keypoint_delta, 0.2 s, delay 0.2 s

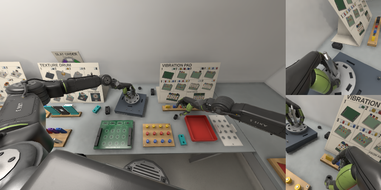R 225 504 320, -42 91 -7, -17 0 99, 27, tips 15 17 124, 15 76 125, 7 43 74, -10 40 66, -21 39 59. L -86 532 460, 30 93 -23, -65 3 -76, 20, tips 16 -30 124, 24 -66 125, 6 -65 125, -10 -43 56, -22 -42 51. Base. Camera 611, 0 75 66, 100 0 0

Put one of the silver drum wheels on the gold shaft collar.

R500500500500500496499500505t500499500m500500500r500500500l500500500 L499502500508500509492501490t500501500i500499500m500500500r500500500l501501501 B500500500
